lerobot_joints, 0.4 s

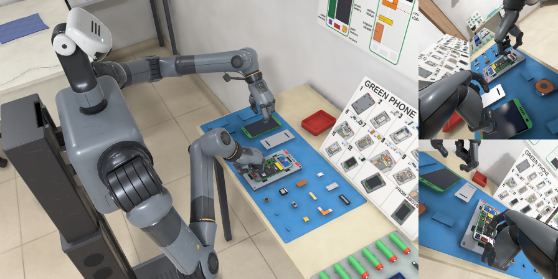R joints 11 24 -53 125 -12 -97 66, 443 -52 39, 0 1 -100, 99 -17 0, 5, tips 17 31 107, 25 61 109, 6 44 74, -13 40 66. L joints 44 48 -38 96 89 -72 -43, 583 125 86, 0 0 -100, -11 99 0, 22, tips 17 -19 108, 26 -73 110, 6 -44 75, -13 -40 67. Torso joints 681. Base. Camera 71 -787 981, 23 69 -69, 91 -41 -11
{"right_j1.pos": 11.0, "right_j2.pos": 23.6, "right_j3.pos": -52.7, "right_j4.pos": 124.9, "right_j5.pos": -11.6, "right_j6.pos": -96.9, "right_j7.pos": 66.4, "right_grip.pos": 5, "right_thumb_x.pos": 16.9, "right_thumb_y.pos": 31.4, "right_thumb_z.pos": 107.4, "right_index_x.pos": 25.2, "right_index_y.pos": 61.1, "right_index_z.pos": 109.3, "right_middle_x.pos": 5.6, "right_middle_y.pos": 44.0, "right_middle_z.pos": 74.4, "right_ring_x.pos": -13.1, "right_ring_y.pos": 40.2, "right_ring_z.pos": 66.3, "left_j1.pos": 43.9, "left_j2.pos": 48.4, "left_j3.pos": -38.5, "left_j4.pos": 95.7, "left_j5.pos": 89.2, "left_j6.pos": -72.5, "left_j7.pos": -42.7, "left_grip.pos": 23, "left_thumb_x.pos": 16.9, "left_thumb_y.pos": -19.5, "left_thumb_z.pos": 107.8, "left_index_x.pos": 26.3, "left_index_y.pos": -72.9, "left_index_z.pos": 109.5, "left_middle_x.pos": 5.6, "left_middle_y.pos": -43.6, "left_middle_z.pos": 74.7, "left_ring_x.pos": -13.1, "left_ring_y.pos": -40.5, "left_ring_z.pos": 66.9, "t1.pos": 681.4, "forward.pos": 0.0, "left.pos": 0.0, "turn_left.pos": 0.0}

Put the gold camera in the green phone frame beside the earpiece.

{"right_j1.pos": 3.5, "right_j2.pos": 34.1, "right_j3.pos": -43.8, "right_j4.pos": 132.6, "right_j5.pos": -6.1, "right_j6.pos": -91.3, "right_j7.pos": 62.4, "right_grip.pos": 5, "right_thumb_x.pos": 16.9, "right_thumb_y.pos": 30.9, "right_thumb_z.pos": 107.5, "right_index_x.pos": 25.1, "right_index_y.pos": 60.8, "right_index_z.pos": 109.3, "right_middle_x.pos": 5.6, "right_middle_y.pos": 44.2, "right_middle_z.pos": 73.9, "right_ring_x.pos": -13.3, "right_ring_y.pos": 39.8, "right_ring_z.pos": 65.9, "left_j1.pos": 43.9, "left_j2.pos": 48.5, "left_j3.pos": -38.4, "left_j4.pos": 95.7, "left_j5.pos": 89.2, "left_j6.pos": -72.5, "left_j7.pos": -42.7, "left_grip.pos": 23, "left_thumb_x.pos": 16.9, "left_thumb_y.pos": -18.8, "left_thumb_z.pos": 107.9, "left_index_x.pos": 26.1, "left_index_y.pos": -72.5, "left_index_z.pos": 109.5, "left_middle_x.pos": 5.6, "left_middle_y.pos": -43.5, "left_middle_z.pos": 74.3, "left_ring_x.pos": -13.1, "left_ring_y.pos": -40.4, "left_ring_z.pos": 67.0, "t1.pos": 680.8, "forward.pos": 0.0, "left.pos": 0.0, "turn_left.pos": 0.0}
